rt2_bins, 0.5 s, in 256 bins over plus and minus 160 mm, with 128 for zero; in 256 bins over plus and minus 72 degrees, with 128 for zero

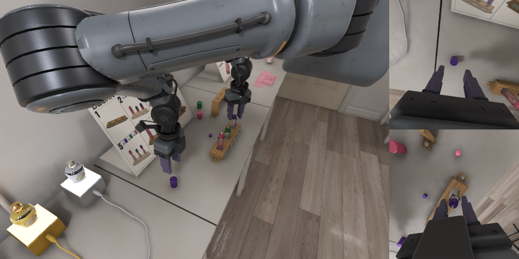R 241 -123 894, 0 0 -100, -74 -67 0, 35. L 323 246 913, 0 0 -100, 1 -100 0, 46. Camera 46 624 1440, 35 -68 -64, -89 -46 0

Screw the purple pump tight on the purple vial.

0 128 128 126 128 128 141 161 128 128 128 128 128 128 131
